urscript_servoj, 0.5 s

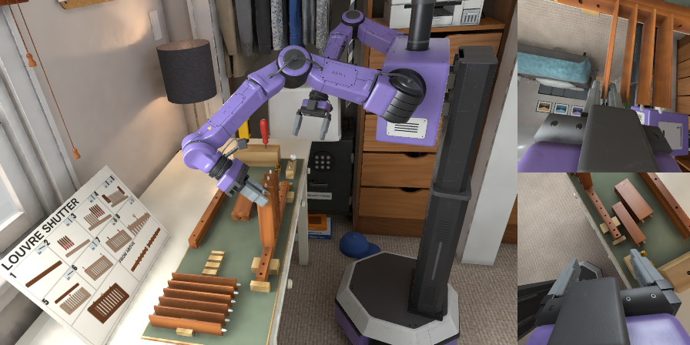R joints 113 28 61 124 -82 -29 20, 371 78 201, 7 64 -77, 99 -12 -1, 94. L joints 114 8 -48 72 55 -120 2, 357 516 214, -74 -17 -65, 22 -98 0, 16. Torso joints 766. Base. Camera 5 1208 746, 40 -77 -50, -91 -41 -9
servoj([1.9806, 0.4841, 1.0706, 2.1652, -1.4360, -0.5109, 0.3475]) # right
rq_move(0) # right
servoj([1.9814, 0.1313, -0.8348, 1.2651, 0.9684, -2.0954, 0.0339]) # left
rq_move(211) # left
set_torso([0.766])
set_base([0.000, 0.000, 0.0000])

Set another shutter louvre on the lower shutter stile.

servoj([1.9835, 0.4848, 1.0729, 2.1660, -1.4301, -0.5135, 0.3462]) # right
servoj([2.1244, 0.1350, -0.9031, 1.2353, 0.9893, -2.0032, -0.0469]) # left
rq_move(213) # left
set_torso([0.765])
set_base([0.000, 0.000, 0.0005])
